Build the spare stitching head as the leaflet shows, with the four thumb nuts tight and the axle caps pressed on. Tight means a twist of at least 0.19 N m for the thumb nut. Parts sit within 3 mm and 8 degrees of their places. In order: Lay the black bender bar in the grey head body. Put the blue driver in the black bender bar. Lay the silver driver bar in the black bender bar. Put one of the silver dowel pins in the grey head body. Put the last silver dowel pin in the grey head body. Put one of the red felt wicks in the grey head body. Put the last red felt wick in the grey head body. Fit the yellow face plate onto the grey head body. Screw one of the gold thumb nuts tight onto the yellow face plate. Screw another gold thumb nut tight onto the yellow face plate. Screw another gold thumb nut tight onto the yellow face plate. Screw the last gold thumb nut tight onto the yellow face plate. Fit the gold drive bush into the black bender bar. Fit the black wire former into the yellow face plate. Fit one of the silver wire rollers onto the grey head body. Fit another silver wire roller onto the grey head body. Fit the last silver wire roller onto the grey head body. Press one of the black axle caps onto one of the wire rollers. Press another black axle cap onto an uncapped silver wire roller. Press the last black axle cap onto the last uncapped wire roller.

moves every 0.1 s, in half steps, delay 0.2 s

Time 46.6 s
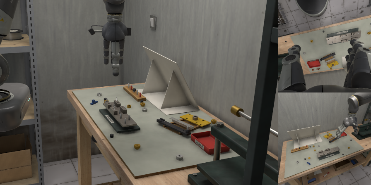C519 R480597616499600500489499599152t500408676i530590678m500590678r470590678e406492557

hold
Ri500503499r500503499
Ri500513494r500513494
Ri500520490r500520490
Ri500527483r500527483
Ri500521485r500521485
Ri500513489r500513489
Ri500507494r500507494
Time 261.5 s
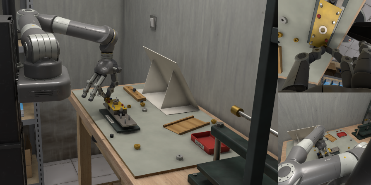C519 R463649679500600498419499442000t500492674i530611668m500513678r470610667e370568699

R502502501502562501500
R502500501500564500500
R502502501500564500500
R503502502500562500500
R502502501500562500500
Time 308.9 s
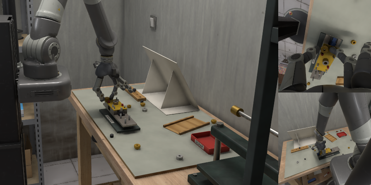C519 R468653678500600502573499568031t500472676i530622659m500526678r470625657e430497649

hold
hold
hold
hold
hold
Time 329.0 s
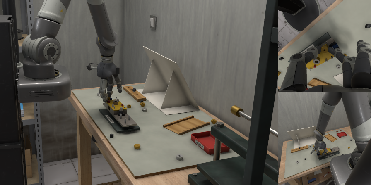C519 R468653680499600501529499596020t500477676i530607671m500520678r470604672e436497644

hold
hold
hold
hold
hold
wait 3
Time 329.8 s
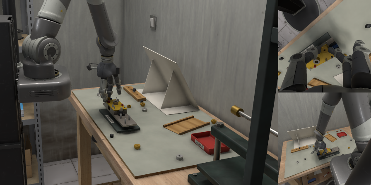C519 R468653680499600501529499596020t500477676i530603674m500520678r470596676e436497644

hold
R500498500500514500500
R500498500500540500500
R500500500500556500500
R500500500500560500500
R500498500500562500500
R500498500500562500500
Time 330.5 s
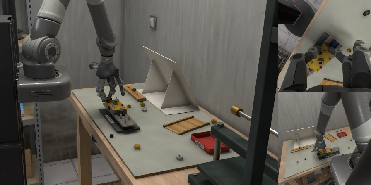C519 R468653679499600502558499582020t500477676i530603674m500520678r470596676e435497646

R500500500500560500500
R498500499500560500500
R498498499500560500500
R500498500500546500500
R500500500500520500500
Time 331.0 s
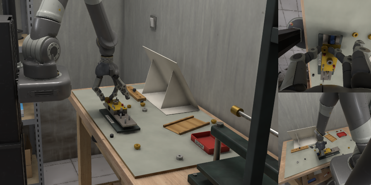C519 R467653677500600502596499529020t500477676i530603674m500520678r470596676e430497649

R500500500500504500500
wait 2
Rt500503499i500503498m500495499r500499500
Rt500499500i500501500m500499500r500499500
Rt500498500m500501500r500501500
Rt500497500m500503500r500501500
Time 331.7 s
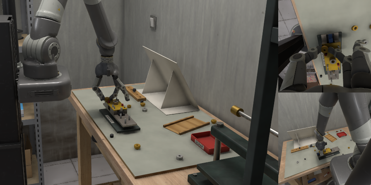C519 R467653677500600502598499520020t500477676i530602674m500521678r470595676e430497650

Rt500496500i500501500m500504500
Rm500504500r500501499
Ri500511493r500515492
Ri500509494r500517491
Rt500499500i500515489r500516490
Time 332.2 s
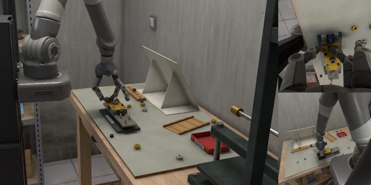C519 R467653677500600502598499520029t500473676i530603673m500525678r470597675e430497650

Ri500509493r500514490
Ri500505496r500511491
Ri500505496r500508493
hold
Ri500505496r500505496
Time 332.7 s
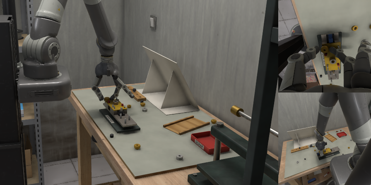C519 R467653677500600502598499520031t500472676i530615665m500526678r470621660e430497650

Ri500505496
Ri500505495
hold
Ri500505496
hold
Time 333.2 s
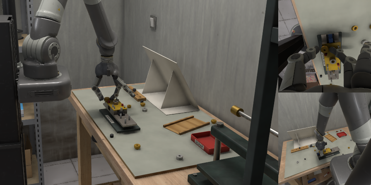C519 R467653677500600502598499520031t500472676i530621661m500526678r470625657e430497650

hold
R500498497500494500500t500502499i500502498m500496499r500499500
R500498497500484500500t500506498i500499500m500491497r500497503
R500498500500478500500t500502499i500501499m500497499r500500499
R500498500500476500500t500506499i500501499m500493498r500496503
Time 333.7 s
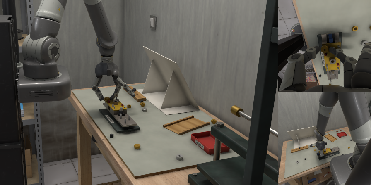C519 R467653677500600502597499523028t500472676i530623659m500524678r470624658e430497650

R498498499500482500500t500508498i500498502m500487496r500493506
R496498499500492500500i500494505r500493505
R495500496t500497501i500505496m500504501r500504496
R496500492t500496502i500505496r500508494
R497498488t500495502m500504501
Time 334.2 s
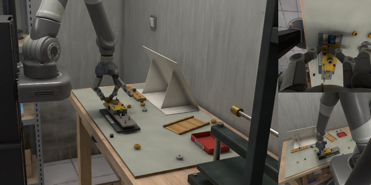C519 R467652677500600502592499538021t500477675i530617664m500522677r470612667e430497648

R500498487t500498501i500505496m500501501
R501500488r500505496
R499500489m500498500r500505496
R503500492t500501500r500505496
R507500498m500498499
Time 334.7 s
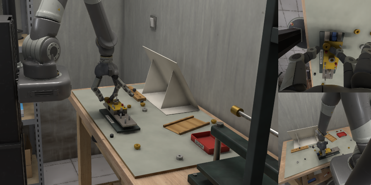C519 R467652674500600502593499538028t500474676i530623659m500526679r470622660e431496646

R510502503
R512500504
R510500503
R509500505
R505500507
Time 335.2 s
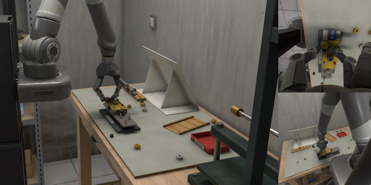C519 R469652674500600502593499538026t500475676i530623659m500524678r470624657e432497647

R498500506
R492498507
R491498508t500500499
R493500509
R494500511
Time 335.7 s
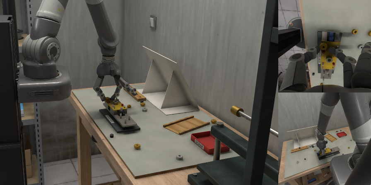C519 R469652676500600502593499538026t500474676i530623659m500524678r470625657e432497648

R497500510
R497500510t500501500
R499500512
R500500510
R501500511
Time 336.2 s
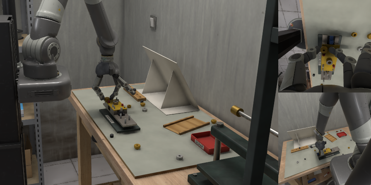C519 R467652679500600502593499538026t500474676i530623659m500524678r470625657e431497649

R501498511
R498500506
R493500499t500502499
R488500496
R488500496t500501500
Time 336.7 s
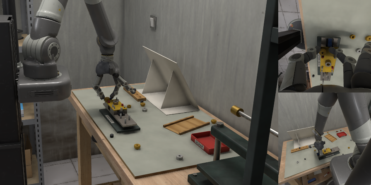C519 R467652681500600502593499538026t500474676i530623659m500524678r470625657e430497650

R491500495
R492500494t500499500
R495500493t500499500
R503500492
R509500492m500499500
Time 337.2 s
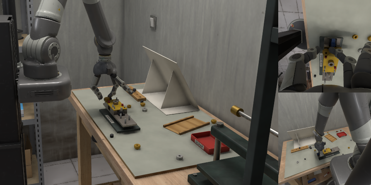C519 R465652680500600502593499538026t500474675i530623659m500524678r470625657e429497649

R507500491
R506500489
R505500491m500498500
R503500490
R503500487
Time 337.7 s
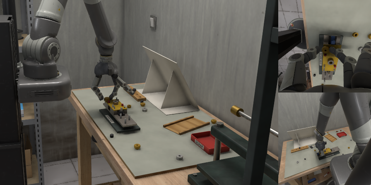C519 R466652678500600502592499538027t500474676i530623659m500525678r470625657e430497648

R503500487
R501500488m500497499
R500500490
R500500490m500497499
R504500495
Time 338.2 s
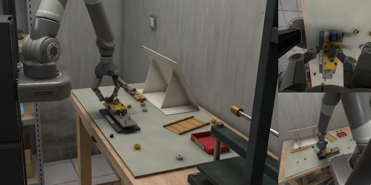C519 R467652674500600502593499538026t500474676i530623659m500524678r470625657e431496647

R508500499
R510500503m500499500
R511500506m500501500
R511500506
R509498505
